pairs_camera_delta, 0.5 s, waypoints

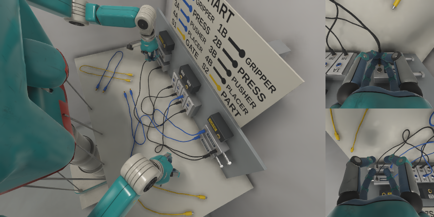R 16 209 577, 32 27 91, 31 -93 17, 30, tips 0 -22 123, 22 0 123, 0 22 123, -22 0 123. L -60 -251 820, 2 43 90, -94 -31 17, 7, tips 0 7 121, 8 0 122, 0 -13 123, -13 0 124. Base. Camera 764, 9 -47 -88

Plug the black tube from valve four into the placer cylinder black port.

R: position x=+0 y=+0 z=-1 rotation rx=+0.3 ry=+0.0 rz=+0.0 grip=+1 thumb thumb_x=+0 thumb_y=+0 thumb_z=+0 index index_x=+0 index_y=+0 index_z=+0 middle middle_x=+0 middle_y=+0 middle_z=+0 ring ring_x=+0 ring_y=+0 ring_z=+0 | L: position x=+24 y=-7 z=+10 rotation rx=-0.2 ry=-0.1 rz=-0.2 grip=-7 thumb thumb_x=+0 thumb_y=-12 thumb_z=-8 index index_x=-21 index_y=+0 index_z=-14 middle middle_x=+0 middle_y=+25 middle_z=-17 ring ring_x=+26 ring_y=+0 ring_z=-17 | base forward=+0 left=+0 turn_left=+0.0
